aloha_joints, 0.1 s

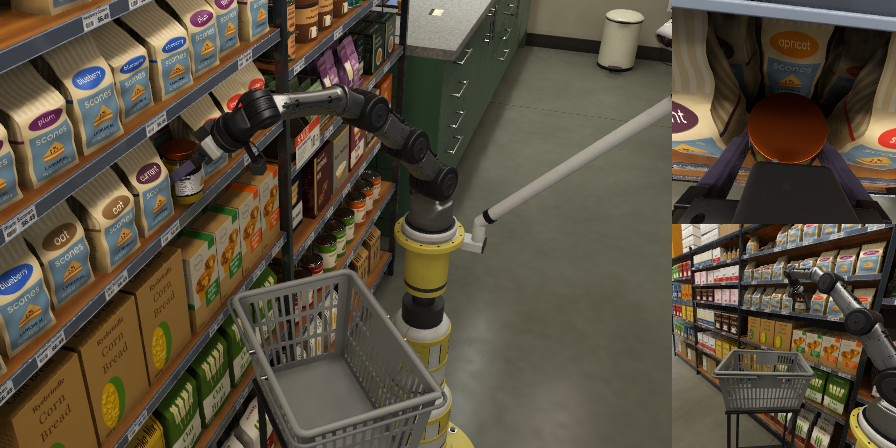R joints 22 42 -1 38 -45 82 66, 502 -386 1212, 0 -75 -66, -100 0 0, 73. Camera 1613 337 1899, -80 -29 -53, -35 94 1
[0.390, 0.726, -0.022, 0.656, -0.782, 1.427, 1.150, 0.92]

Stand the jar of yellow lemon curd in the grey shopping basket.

[0.386, 0.739, -0.035, 0.630, -0.780, 1.449, 1.133, 0.79]
